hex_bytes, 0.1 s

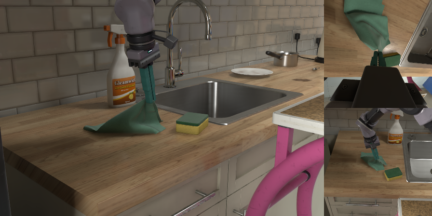R -29 229 925, 13 97 19, 56 -23 80, 2. Camera 1236, 0 27 96, 100 0 0

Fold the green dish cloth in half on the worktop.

77D7B07E18707C5829FE8
